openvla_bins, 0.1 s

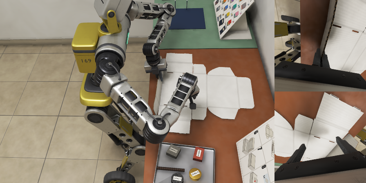R 223 48 1460, 4 44 90, -89 42 -17, 103. L 125 -69 1650, 30 67 68, 94 -10 -32, 3. Base. Camera 1221, -7 -67 -74

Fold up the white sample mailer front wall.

130 128 124 132 134 139 231 128 127 127 128 128 128 0 128 128 128
